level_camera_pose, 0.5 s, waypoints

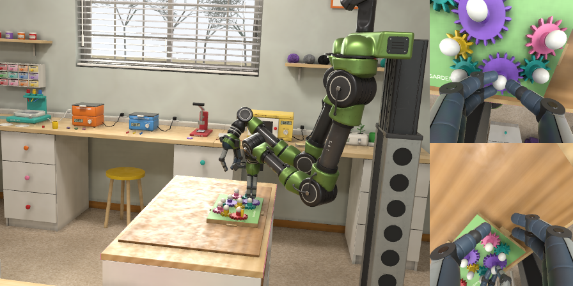R 92 538 2130, 0 100 0, 78 0 62, 28, tips 0 -23 145, 12 22 146, -12 22 147. L 179 605 1962, 0 100 -1, 10 1 100, 10, tips 0 14 144, 12 -13 146, -12 -13 146. Base. Camera 1434, 1 20 98, 100 -4 0
R523635783500600500578500562028t500500500i500500500m500500500 L545651741500600499510501600010t500500500i500500500m500500500 B500500500

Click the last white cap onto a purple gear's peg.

R523635783500600500578500563029t500499500 L545650741500600500510500600021t500507500i500493500m500493500
